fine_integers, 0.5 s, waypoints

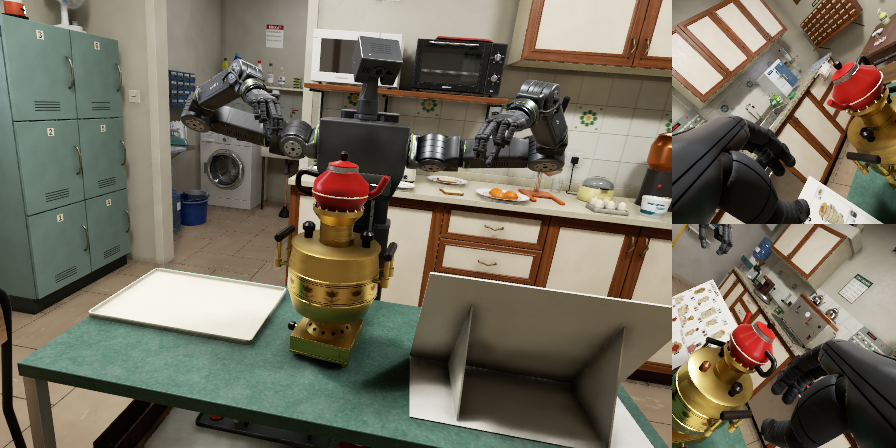R 402 -193 443, 29 24 -93, 71 60 37, 22, tips 12 22 104, 20 57 105, 5 57 105, -8 34 55, -18 32 50. L 483 281 445, 28 -24 -93, -71 59 -37, 30, tips 13 -18 104, 20 -61 105, 6 -61 105, -8 -34 55, -18 -33 50. Base. Camera 1371 96 532, -95 -12 -29, -15 99 8
40234,-19260,44337,12392,26597,5165,2181,1239,2233,10411,1983,5672,10519,500,5676,10487,-803,3419,5527,-1764,3233,5013,48316,28064,44522,-12484,26643,-5134,3007,1273,-1819,10413,2038,-6084,10528,569,-6090,10486,-840,-3395,5519,-1779,-3262,4983,0,0,0

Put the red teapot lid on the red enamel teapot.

done
